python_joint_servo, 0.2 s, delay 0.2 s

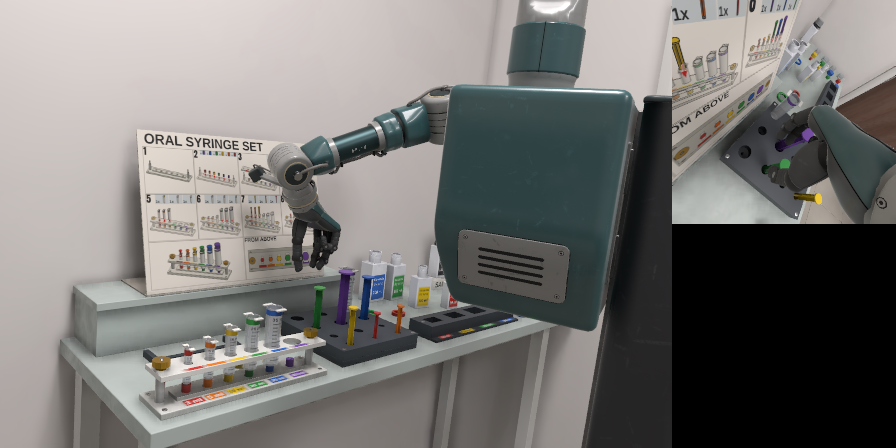R joints 110 46 -126 101 -100 96 -32, 520 -294 158, 2 2 -100, -10 -99 -2, 39, tips 15 20 125, 24 74 126, 6 74 125, -10 40 66, -22 40 59. Torso joints 755. Base. Camera -87 645 411, 50 -85 -15, -85 -52 10
arm.servo_j([1.924, 0.798, -2.205, 1.759, -1.749, 1.677, -0.557])
arm.gripper.move(0.039)
arm.move_thumb(0.015, 0.020, 0.125)
arm.move_index(0.024, 0.074, 0.126)
arm.move_middle(0.006, 0.074, 0.125)
arm.move_ring(-0.010, 0.040, 0.066)
arm.move_little(-0.022, 0.040, 0.059)
torso.move(0.755)
base.move(0.000, 0.000, 0.000)

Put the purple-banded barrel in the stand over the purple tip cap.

arm.servo_j([1.936, 0.987, -2.216, 1.684, -1.850, 1.675, -0.740])
arm.move_middle(0.006, 0.073, 0.126)
arm.move_ring(-0.010, 0.040, 0.065)
arm.move_little(-0.021, 0.040, 0.060)
